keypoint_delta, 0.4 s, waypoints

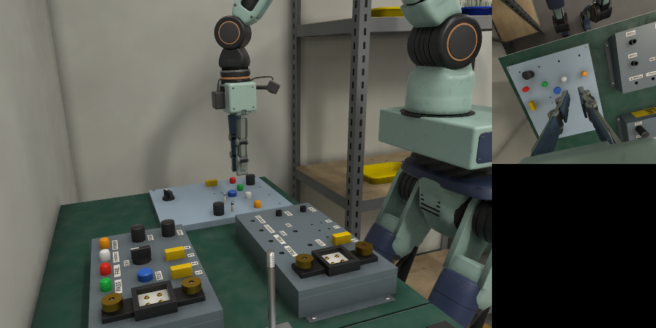R -23 254 884, 1 100 -1, 33 -1 -94, 23. Base. Camera 348, -1 28 96, 100 3 0

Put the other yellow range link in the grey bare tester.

R428535614498499502497500501 B500500500
